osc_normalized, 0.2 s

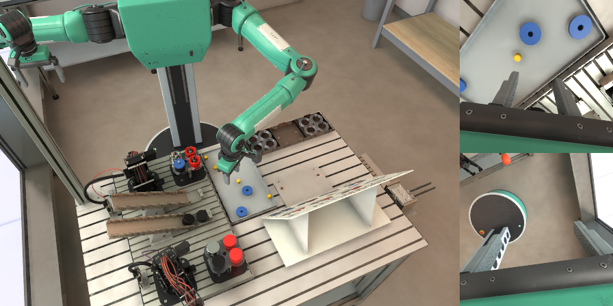R 295 -449 1169, -1 -1 -100, 0 -100 1, 110. L 636 128 902, -1 0 -100, 72 -69 -1, 53. Base. Camera 1331 -14 1926, -61 12 -78, 21 98 -1

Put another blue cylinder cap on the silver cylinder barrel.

[0.000, 0.000, 0.000, 0.000, 0.000, 0.000, -1.00, 0.079, 0.188, -0.166, 0.000, 0.000, 0.000, 0.03, 0.000, 0.000, 0.000]
